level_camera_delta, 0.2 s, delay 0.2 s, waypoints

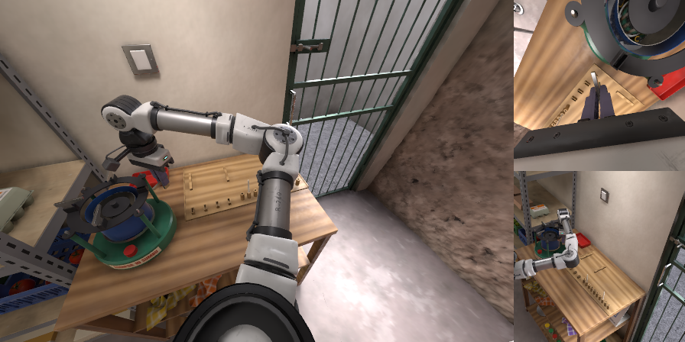R -298 394 376, 0 100 1, -95 0 31, 5. Base. Camera 616, 0 68 73, 100 0 0

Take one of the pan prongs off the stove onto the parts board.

R519553511500465500495 B500500500
